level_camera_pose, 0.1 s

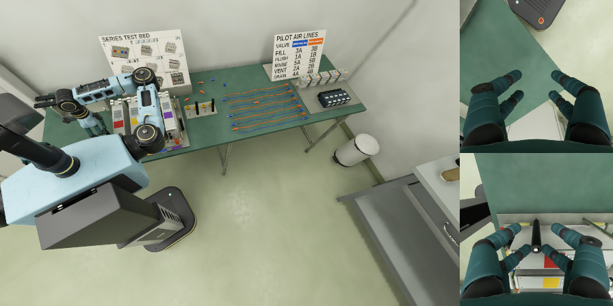R -585 814 483, 2 100 0, -30 0 95, 44, tips 19 -30 131, 19 30 131, -19 16 128, -19 -16 128. L -753 801 314, 0 100 0, -42 0 -91, 43, tips 19 29 131, 19 -30 131, -19 -29 131, -19 29 131. Base. Camera 966, 8 90 43, 100 -9 0
R354704371502600500470500595044t500500500i500500500m500500500r500500500 L312700328500600500458500409043t500500500i500500500m500500500r500500500 B500500500

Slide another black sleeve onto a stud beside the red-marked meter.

R365693376502600500470501595042t500501500i500499500m500502500r500498500
